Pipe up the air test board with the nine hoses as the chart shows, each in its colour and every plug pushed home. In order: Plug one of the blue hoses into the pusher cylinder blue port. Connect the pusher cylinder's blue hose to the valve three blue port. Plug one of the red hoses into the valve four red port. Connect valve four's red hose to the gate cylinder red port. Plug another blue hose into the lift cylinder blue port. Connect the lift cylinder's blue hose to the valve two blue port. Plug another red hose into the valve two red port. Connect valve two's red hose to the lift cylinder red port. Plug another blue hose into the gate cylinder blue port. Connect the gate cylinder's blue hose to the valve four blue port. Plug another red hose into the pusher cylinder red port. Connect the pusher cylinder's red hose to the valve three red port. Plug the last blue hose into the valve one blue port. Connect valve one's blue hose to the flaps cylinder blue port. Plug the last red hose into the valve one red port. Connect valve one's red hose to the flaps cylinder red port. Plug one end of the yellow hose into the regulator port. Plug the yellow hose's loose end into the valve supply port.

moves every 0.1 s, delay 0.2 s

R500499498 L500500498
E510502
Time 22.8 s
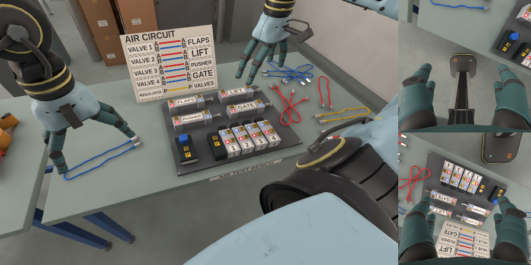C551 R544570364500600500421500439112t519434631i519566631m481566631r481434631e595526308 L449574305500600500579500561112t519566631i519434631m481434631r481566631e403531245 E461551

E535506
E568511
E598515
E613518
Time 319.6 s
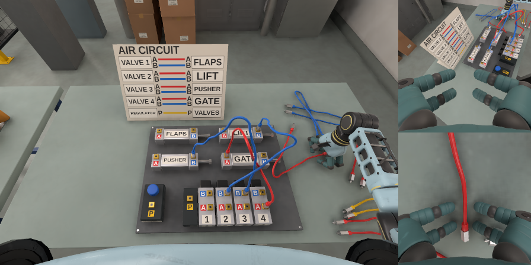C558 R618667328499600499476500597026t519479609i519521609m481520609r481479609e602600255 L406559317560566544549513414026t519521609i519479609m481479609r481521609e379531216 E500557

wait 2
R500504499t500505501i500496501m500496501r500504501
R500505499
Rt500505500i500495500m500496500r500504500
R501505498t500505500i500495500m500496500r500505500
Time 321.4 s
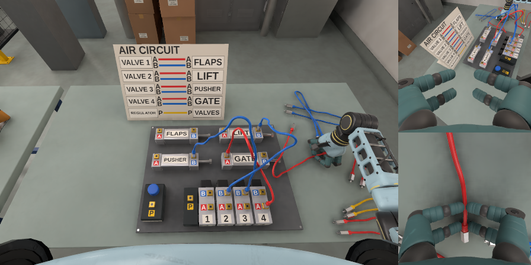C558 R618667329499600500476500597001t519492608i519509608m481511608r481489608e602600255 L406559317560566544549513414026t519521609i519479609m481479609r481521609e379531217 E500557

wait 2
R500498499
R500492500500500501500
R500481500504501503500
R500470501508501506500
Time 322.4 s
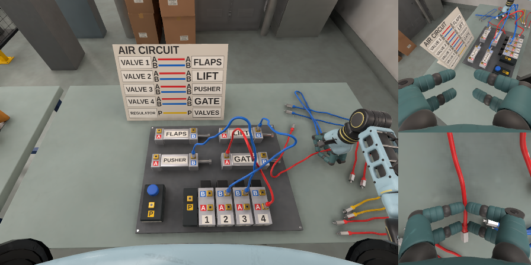C558 R617658329493599508477490597000t519493608i519509608m481511607r481489608e604599250 L406559317560566544549513414026t519521609i519479609m481479609r481521609e378531216 E500557

R495432502528500515500e493508472
R494433502528500514500
R495433502528500513500
R495433503527500512500
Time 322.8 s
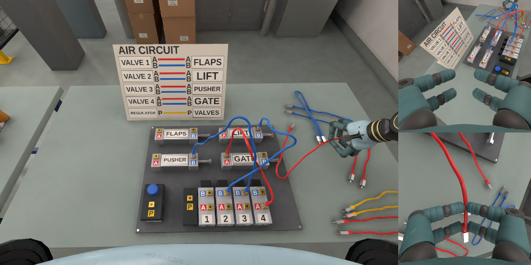C558 R615636331477589539481457588000t519493608i519509608m481511607r481489608e605600238 L406559317560566544549513414026t519521609i519479609m481479609r481521609e378531217 E500557

R495433503526500510500
R494433502525500510500
R494433501523499509500
R494433501522498508500
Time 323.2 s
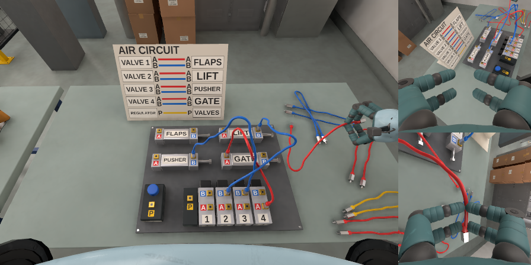C558 R613612333467569565489429570000t519493608i519509608m481511607r481489608e601604234 L406559317560566544549513414026t519521609i519479609m481479609r481521609e378531217 E500557

R495432501520498508500
R495432500519498507500
R496432497517497507500
R496432494516497506500
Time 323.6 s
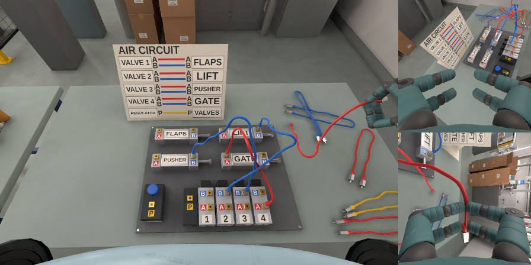C558 R611589334461547579496413549000t519493608i519509608m481511607r481489608e599605236 L406559317560566544549513414026t519521609i519479609m481479609r481521609e378531217 E500557

R497432490514496505500
R497433486513496504500
R499434481512496503500
R500436476512496503500
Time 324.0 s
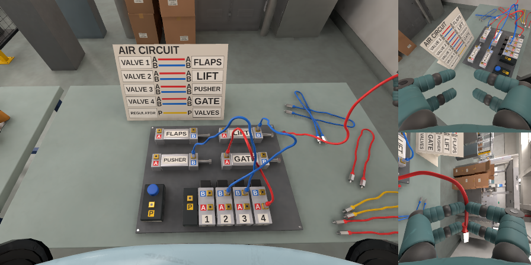C558 R609565332456529585500405532000t519493608i519509608m481511607r481489608e602603242 L406559317560566544549513414026t519521609i519479609m481479609r481521609e378531216 E500557

R501439470511496504500
R502442465510496504500
R503448462509496503500
R503456463508497503500
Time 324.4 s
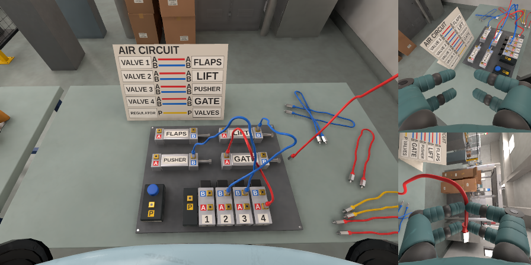C558 R609542325451516586502402519000t519493608i519509608m481511607r481489608e607597247 L406559317560566544549513414026t519521609i519479609m481479609r481521609e378531216 E500557

R502471474506498502500
R501486486
Ri500487490
hold
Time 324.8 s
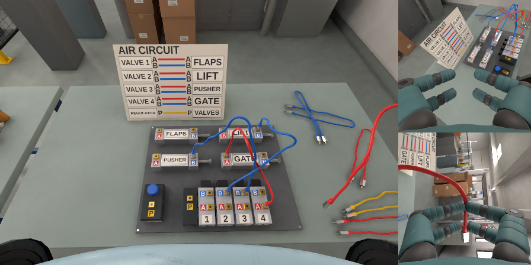C558 R610527313448507585505401510000t519494608i519509608m481511607r481489608e611592249 L406559317560566544549513414026t519521609i519479609m481479609r481521609e378531217 E500557

hold
hold
hold
hold
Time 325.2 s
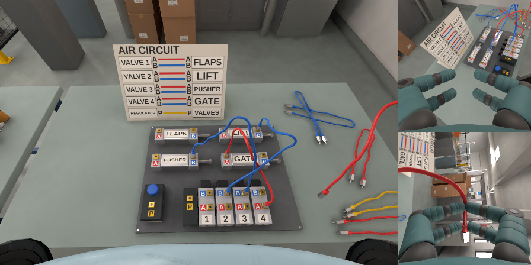C558 R610526312448505585505401509000t519493608i519509608m481511607r481489608e611592249 L406559317560566544549513414026t519521609i519479609m481479609r481521609e378531216 E500557

hold
hold
hold
hold
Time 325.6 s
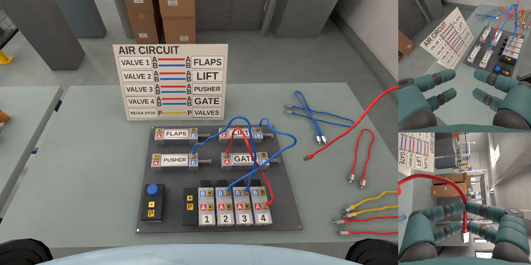C558 R610526312448505585505401509000t519493608i519508608m481511607r481489608e611592249 L406559317560566544549513414026t519521609i519479609m481479609r481521609e378531217 E500557

B496502500
B488508500
B477515500
B467522500
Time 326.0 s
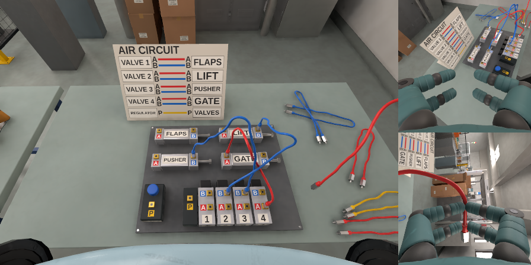C558 R610526312448505585505401509000t519493608i519508608m481511607r481489608e611592248 L406559317560566544549513414026t519521609i519479609m481479609r481521609e378531216 E500557

B459528500
B453532500
B449534500
B447535499
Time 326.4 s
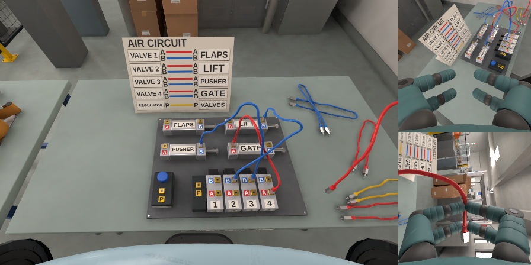C558 R609526311448505585505401509000t519493608i519509608m481511607r481489608e610592248 L405559316560566544549513414026t519521609i519479609m481479609r481521609e378530215 E500557

B448534499
B452532500
B458528500
B466523500
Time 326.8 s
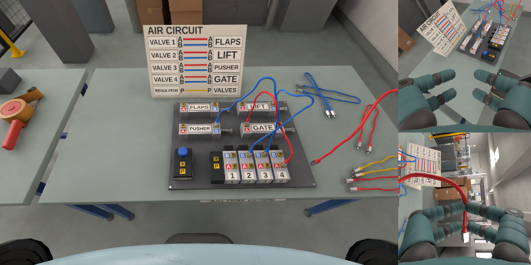C558 R610526312448505585505401509000t519493608i519508608m481511607r481489608e612592249 L406559317560566544549513414026t519521609i519479609m481479609r481521609e379531217 E500557

B476516500
B487509500
hold
hold
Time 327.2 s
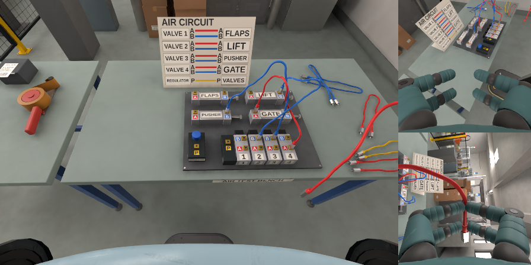C557 R610525313448505585505400509000t519493608i519508608m481511607r481489608e613592251 L406559317561566545549514414026t519521609i519479609m481479609r481521609e380531218 E500557

hold
hold
hold
hold
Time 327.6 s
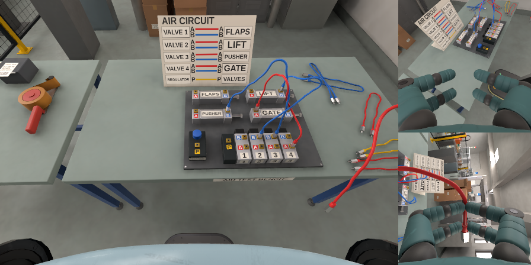C558 R610526312448505585505401509000t519493608i519508608m481511607r481489608e611592248 L406559317560566544549513414026t519521609i519479609m481479609r481521609e378531216 E500557

hold
hold
hold
hold
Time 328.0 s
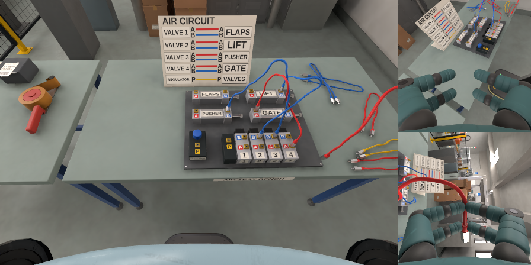C558 R610526312448505585505401509000t519493608i519508608m481511607r481489608e612592249 L406559317560566544549513414026t519521609i519479609m481479609r481521609e379531217 E500557

hold
hold
hold
hold
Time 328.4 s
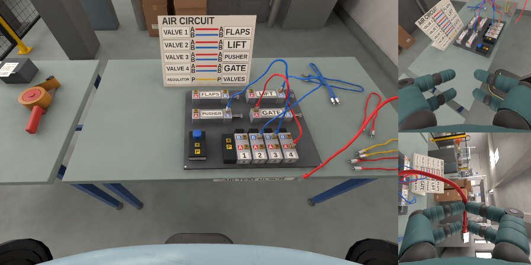C558 R610526312448505585505401509000t519493608i519508608m481511607r481489608e611592249 L406559317560566544549513414026t519521609i519479609m481479609r481521609e378531216 E500557

hold
hold
hold
hold
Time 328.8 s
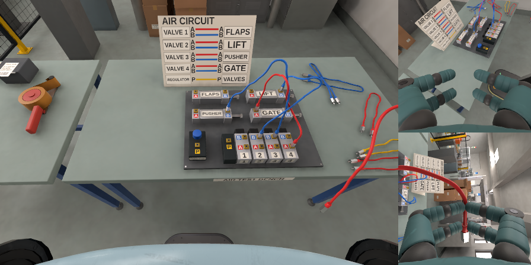C558 R610526312448505585505401509000t519493608i519508608m481511607r481489608e611592249 L406559317560566544549513414026t519521609i519479609m481479609r481521609e378531217 E500557

hold
hold
hold
hold
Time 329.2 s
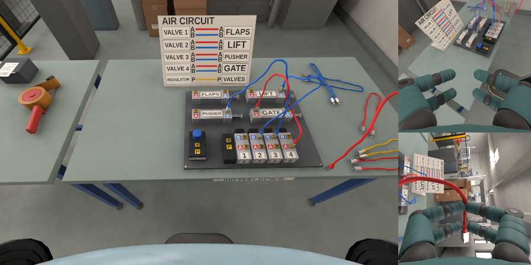C558 R610526312448505585505401509000t519493608i519508608m481511607r481489608e611592249 L406559317560566544549513414026t519521609i519479609m481479609r481521609e378531217 E500557

hold
hold
hold
hold
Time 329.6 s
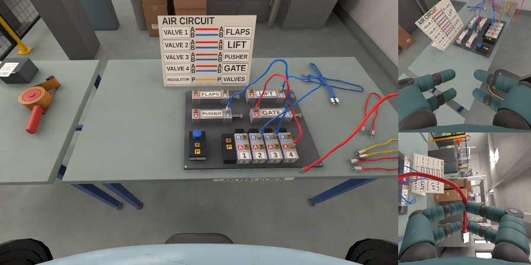C558 R610526312448505585505401509000t519493608i519508608m481511607r481489608e611592249 L406559317560566544549513414026t519521609i519479609m481479609r481521609e378531217 E500557

hold
hold
hold
hold
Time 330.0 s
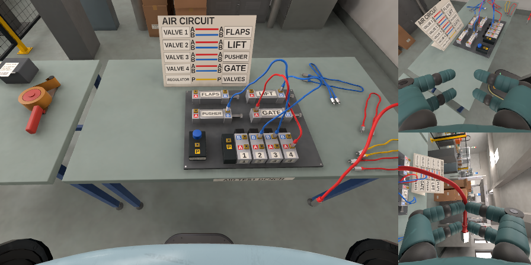C558 R610526312448505585505401509000t519493608i519508608m481511607r481489608e611592249 L406559317560566544549513414026t519521609i519479609m481479609r481521609e378531217 E500557

hold
hold
hold
hold
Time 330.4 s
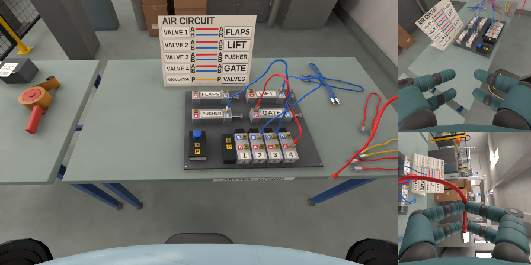C558 R610526312448505585505401509000t519493608i519508608m481511607r481489608e611592249 L406559317560566544549513414026t519521609i519479609m481479609r481521609e378531217 E500557

hold
hold
hold
hold
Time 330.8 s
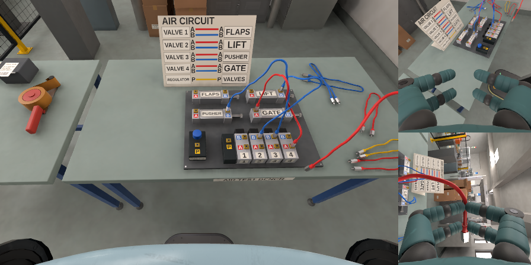C558 R610526312448505585505401509000t519493608i519508608m481511607r481489608e611592249 L406559317560566544549513414026t519521609i519479609m481479609r481521609e378531217 E500557

hold
hold
hold
hold
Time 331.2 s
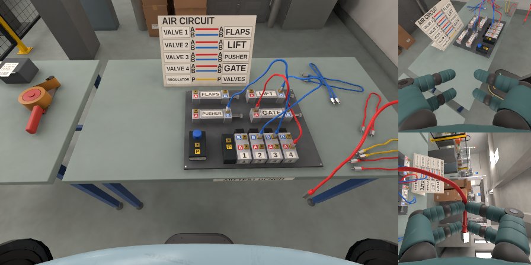C558 R610526312448505585505401509000t519493608i519508608m481511607r481489608e611592249 L406559317560566544549513414026t519521609i519479609m481479609r481521609e378531217 E500557

hold
hold
hold
hold
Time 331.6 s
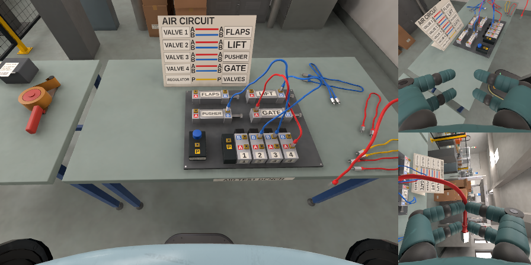C558 R610526312448505585505401509000t519493608i519508608m481511607r481489608e611592249 L406559317560566544549513414026t519521609i519479609m481479609r481521609e378531217 E500557

hold
hold
hold
hold
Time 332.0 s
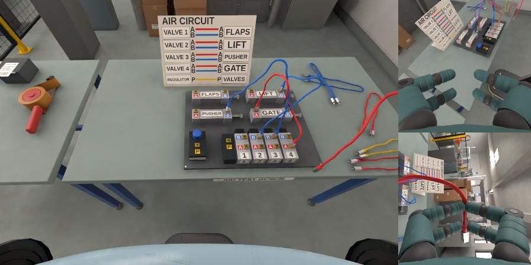C558 R610526312448505585505401509000t519493608i519508608m481511607r481489608e611592249 L406559317560566544549513414026t519521609i519479609m481479609r481521609e378531217 E500557

hold
hold
hold
hold
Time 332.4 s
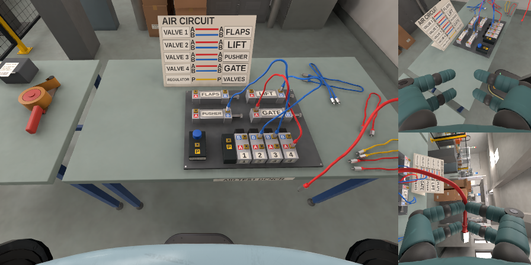C558 R610526312448505585505401509000t519493608i519508608m481511607r481489608e611592249 L406559317560566544549513414026t519521609i519479609m481479609r481521609e378531217 E500557

hold
hold
hold
hold
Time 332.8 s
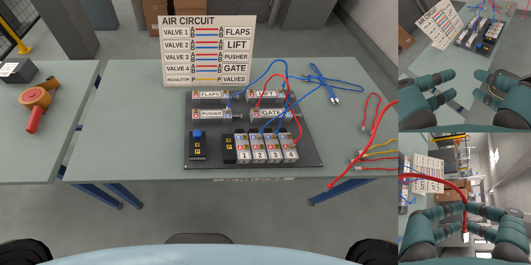C558 R610526312448505585505401509000t519493608i519508608m481511607r481489608e611592249 L406559317560566544549513414026t519521609i519479609m481479609r481521609e378531217 E500557

hold
hold
hold
hold
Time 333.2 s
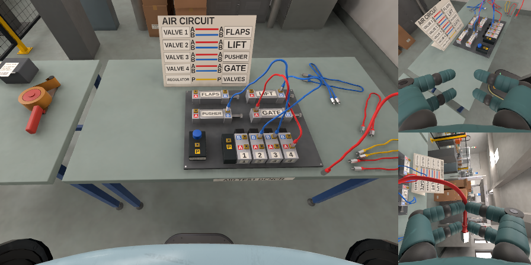C558 R610526312448505585505401509000t519493608i519508608m481511607r481489608e611592249 L406559317560566544549513414026t519521609i519479609m481479609r481521609e378531217 E500557

hold
hold
hold
hold
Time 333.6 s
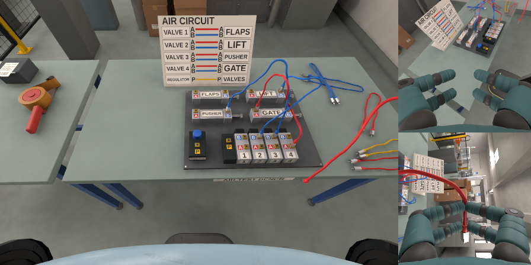C558 R610526312448505585505401509000t519493608i519508608m481511607r481489608e611592249 L406559317560566544549513414026t519521609i519479609m481479609r481521609e378531217 E500557

hold
hold
hold
hold
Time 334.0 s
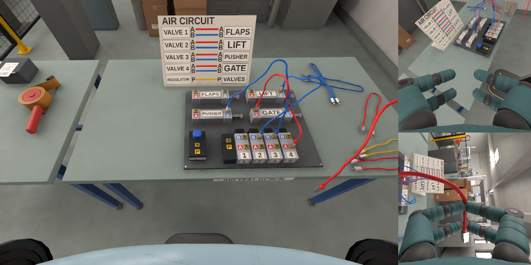C558 R610526312448505585505401509000t519493608i519508608m481511607r481489608e611592249 L406559317560566544549513414026t519521609i519479609m481479609r481521609e378531217 E500557

hold
hold
hold
hold
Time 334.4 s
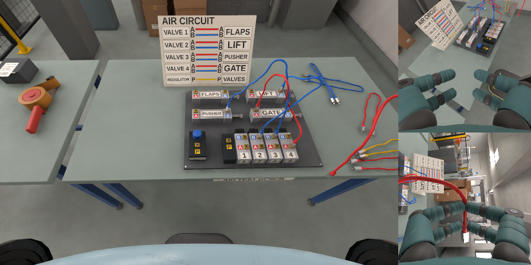C558 R610526312448505585505401509000t519493608i519508608m481511607r481489608e611592249 L406559317560566544549513414026t519521609i519479609m481479609r481521609e378531217 E500557

hold
hold
hold
hold
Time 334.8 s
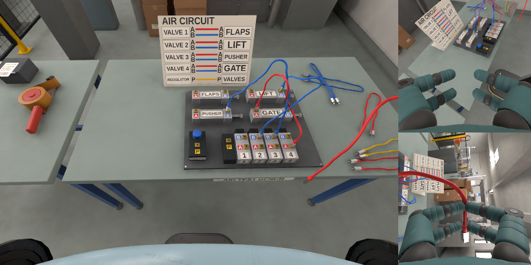C558 R610526312448505585505401509000t519493608i519508608m481511607r481489608e611592249 L406559317560566544549513414026t519521609i519479609m481479609r481521609e378531217 E500557

hold
hold
hold
hold
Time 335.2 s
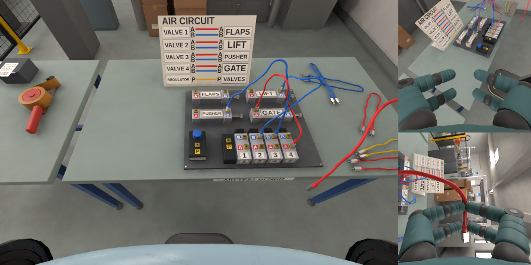C558 R610526312448505585505401509000t519493608i519508608m481511607r481489608e611592249 L406559317560566544549513414026t519521609i519479609m481479609r481521609e378531217 E500557

hold
hold
hold
R479498495499494500500
